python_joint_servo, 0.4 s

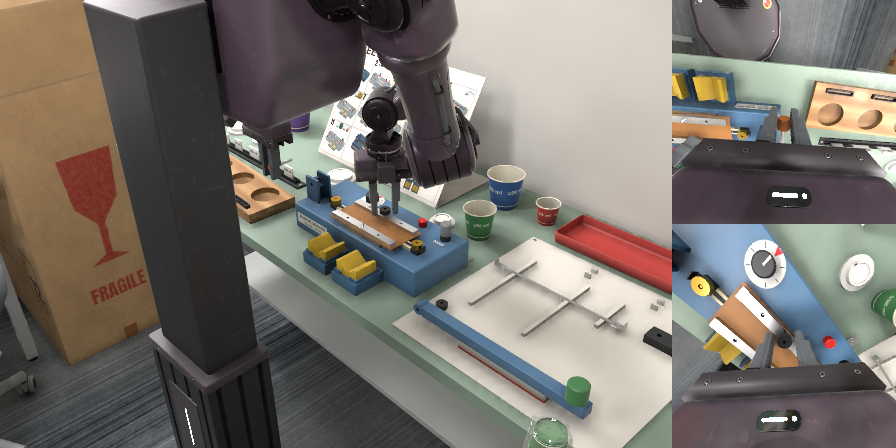R joints 24 -5 -49 67 -75 -75 -108, 363 86 91, 0 0 -100, 78 -63 0, 30. L joints 49 80 -95 126 -54 -31 123, 249 295 146, 0 0 -100, 5 100 0, 17. Torso joints 947. Base. Camera -478 -742 779, 56 65 -52, 73 -68 -6
right.servo_j([0.413, -0.095, -0.857, 1.162, -1.313, -1.311, -1.892])
right.gripper.move(0.030)
left.servo_j([0.860, 1.390, -1.666, 2.200, -0.940, -0.536, 2.153])
left.gripper.move(0.017)
torso.move(0.947)
base.move(0.000, 0.000, 0.000)

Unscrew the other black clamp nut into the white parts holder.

right.servo_j([0.243, -0.119, -0.714, 1.264, -0.999, -1.488, -1.466])
left.servo_j([0.860, 1.389, -1.666, 2.198, -0.941, -0.535, 2.153])
left.gripper.move(0.000)
